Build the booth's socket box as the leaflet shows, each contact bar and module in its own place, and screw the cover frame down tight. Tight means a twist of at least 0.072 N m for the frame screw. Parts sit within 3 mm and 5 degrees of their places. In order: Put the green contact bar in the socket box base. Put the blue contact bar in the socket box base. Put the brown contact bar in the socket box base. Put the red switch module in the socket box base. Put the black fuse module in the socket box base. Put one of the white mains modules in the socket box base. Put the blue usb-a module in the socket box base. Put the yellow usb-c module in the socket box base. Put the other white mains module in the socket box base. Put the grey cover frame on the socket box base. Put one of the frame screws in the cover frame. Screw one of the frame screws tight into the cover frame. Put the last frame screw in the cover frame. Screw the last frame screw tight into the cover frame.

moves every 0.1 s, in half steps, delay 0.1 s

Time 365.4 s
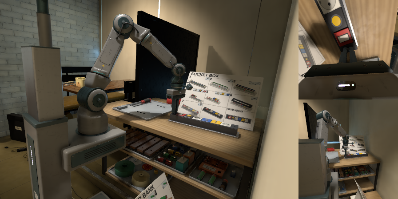C513 R539569478500600500426500433008e466462475

hold
hold
hold
hold
hold
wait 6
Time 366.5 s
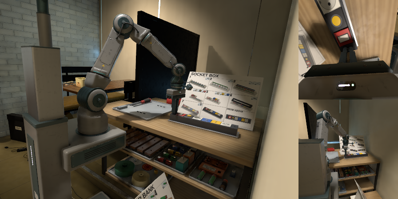C513 R539569478500600500426500433008e466462475

hold
R499500498500502500500
R499500498500510500500
R499500498500518500500
R502500499500522500500
R502500499498524501500
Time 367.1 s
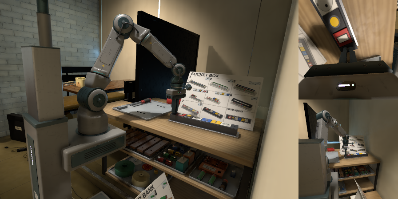C513 R539569478500600500421500439008e466462476

R502500499498524501500
R502500499500524500500
R500500500500524500500
R500500500500524500500
R500500500499522498500
